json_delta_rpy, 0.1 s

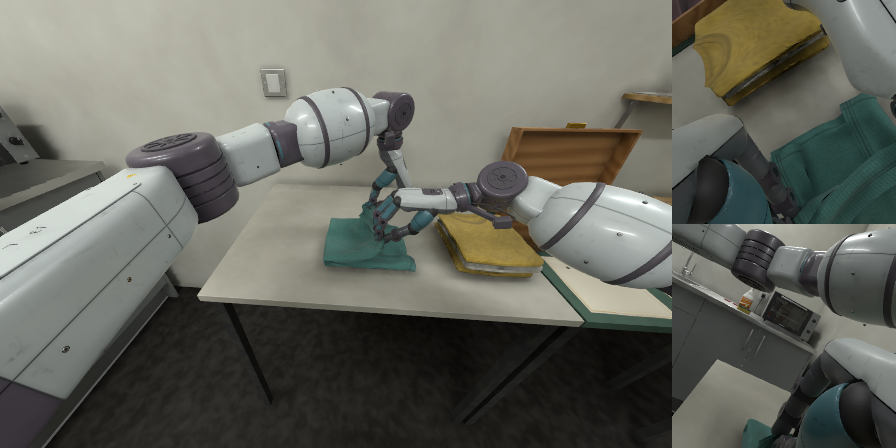R 697 -92 107, -2 51 -86, 17 85 50, 0, tips 21 53 151, 28 70 154, 6 66 152. L 847 -84 105, 0 50 -87, -9 86 50, 0, tips 20 -45 154, 32 -61 155, 6 -61 153. Base. Head 3 35. Camera 267 4 442, 82 4 -58, 5 -100 0

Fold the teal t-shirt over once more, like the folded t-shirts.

{"right": {"position": {"x": -0.2, "y": -3.0, "z": -3.1}, "rotation": {"roll": 0.5, "pitch": 0.0, "yaw": -0.5}}, "left": {"position": {"x": -0.3, "y": -3.3, "z": -3.3}, "rotation": {"roll": 0.4, "pitch": -0.1, "yaw": 0.0}}}
